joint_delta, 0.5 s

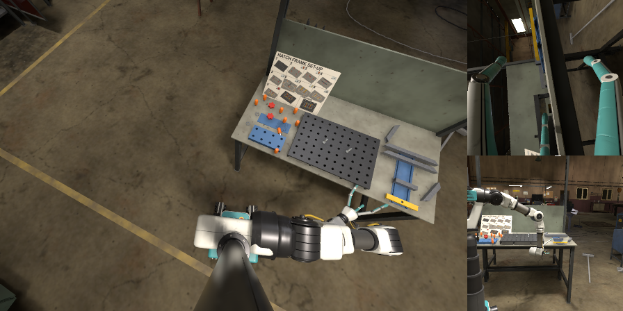R joints 12 71 -103 71 -34 -87 39, 275 -785 826, 62 -78 -5, 46 41 -79, 175, tips 0 -96 200, 84 48 199, -84 48 200. Torso joints 462. Base. Camera 30 -7 1961, 36 4 -93, 11 -99 -1

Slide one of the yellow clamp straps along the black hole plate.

R506499503493499512497500t500500500i499500500m500500500 B500500500
